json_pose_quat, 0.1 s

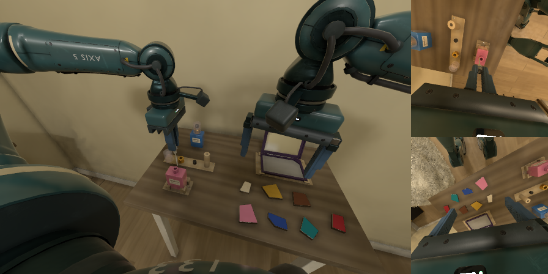R 352 15 1016, 0 0 -100, 0 100 0, 110. L 341 265 966, 1 0 -100, -97 -24 -1, 11. Base. Camera 106 41 1227, 71 37 -60, 47 -88 0
{"right": {"position": [0.352, 0.015, 1.016], "rotation": [0.000, 0.000, -1.000, -0.001], "gripper": 0.110}, "left": {"position": [0.341, 0.265, 0.966], "rotation": [0.001, -0.786, 0.618, -0.004], "gripper": 0.011}, "base": [0.000, 0.000, 0.000]}

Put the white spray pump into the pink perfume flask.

{"right": {"position": [0.352, 0.014, 1.016]}, "left": {"position": [0.334, 0.268, 0.965], "rotation": [0.000, -0.786, 0.618, -0.002], "gripper": 0.008}}
